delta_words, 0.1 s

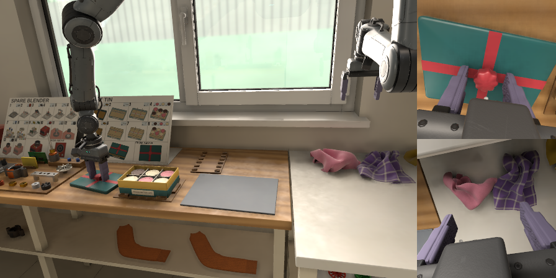R 503 214 972, 4 98 17, 97 0 -23, 94. L -438 461 968, 0 100 0, 91 0 -42, 52. Base. Camera 488, -2 33 94, 100 6 0

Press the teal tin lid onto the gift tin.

L up 1 tipaway 0 close 40 B500500500
